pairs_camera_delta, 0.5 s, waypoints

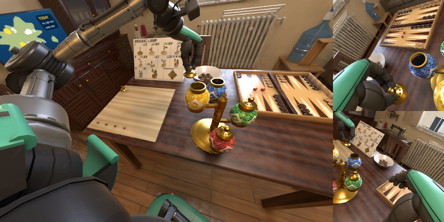R 445 -41 149, -25 57 78, -14 -82 55, 96, tips 15 -12 123, 21 106 124, 4 106 125, -13 107 122, -28 104 102. L 89 -167 415, 11 69 71, -81 48 -34, 8, tips 15 -33 124, 24 -56 125, 6 -55 126, -10 -43 56, -22 -42 51. Base. Head 35 37. Camera 475, -11 -69 -72

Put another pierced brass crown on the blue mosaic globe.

R: position x=+0 y=+0 z=+0 thumb thumb_x=+0 thumb_y=+0 thumb_z=+0 | L: position x=+92 y=+9 z=-42 rotation rx=+0.3 ry=-0.4 rz=-0.9 grip=-8 thumb thumb_x=-1 thumb_y=-11 thumb_z=-3 index index_x=-1 index_y=+3 index_z=-1 middle middle_x=+0 middle_y=+8 middle_z=-4 ring ring_x=+0 ring_y=+1 ring_z=+0 little little_x=+0 little_y=+0 little_z=+0 | base forward=+0 left=+0 turn_left=+0.0
